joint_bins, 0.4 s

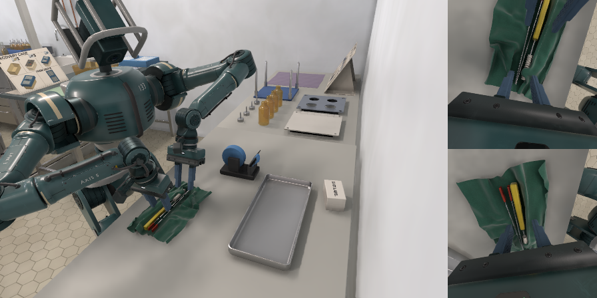R joints 76 48 -77 121 93 -84 -33, 362 -112 917, -8 26 -96, -96 -26 1, 40. L joints 109 25 -112 124 -91 52 23, 346 -2 914, 9 -31 -95, -97 -26 0, 35. Torso joints 355. Base. Camera 933 -485 1440, -57 67 -48, 77 63 -5

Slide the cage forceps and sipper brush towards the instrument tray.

128 124 128 125 127 128 129 92 128 128 128 128 128 128 128 80 128 128 128 128
